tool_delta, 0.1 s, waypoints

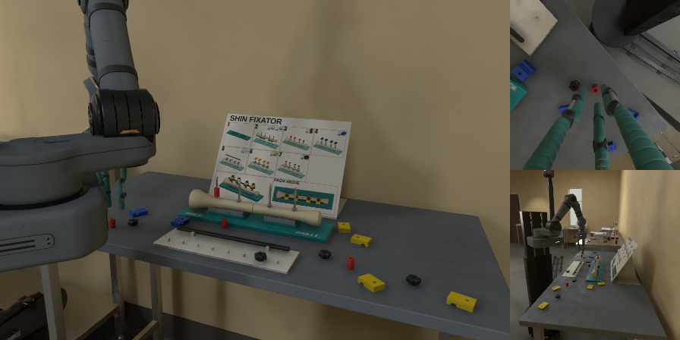R -370 359 968, 0 100 0, -38 0 -92, 34. Base. Camera 1273, 1 26 97, 100 -2 0

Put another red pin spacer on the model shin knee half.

R500500504499500500500 B500500500
